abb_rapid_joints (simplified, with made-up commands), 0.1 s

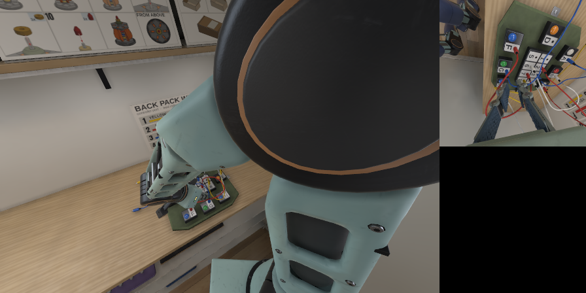R joints -53 11 9 135 -49 45 131, 310 226 149, 46 -23 -86, 48 87 2, 21. Torso joints 380. Head 2 42. Camera 3 139 683, 74 3 -67, 4 -100 0
MoveAbsJ [-53.5,11.4,9.5,134.8,-49.0,45.4,131.0], v10, fine, tool0;
g_MoveTo 21.3;
Set_torso [379.7];
Set_head [2.4,42.0];

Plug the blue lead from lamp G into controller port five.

MoveAbsJ [-50.9,7.4,10.6,127.0,-38.4,51.9,118.9], v400, fine, tool0;
Set_head [2.3,41.9];
